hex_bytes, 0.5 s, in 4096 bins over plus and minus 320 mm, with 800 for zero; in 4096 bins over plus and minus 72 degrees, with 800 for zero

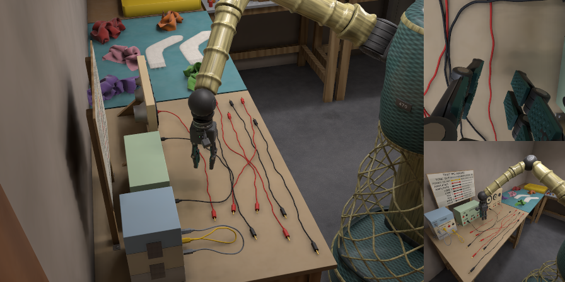R -60 1089 1376, -1 100 0, -99 -1 16, 40. Base. Camera 1193, -2 59 81, 100 3 0

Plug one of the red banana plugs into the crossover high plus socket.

ADE72187C7FF805666A4A800800800
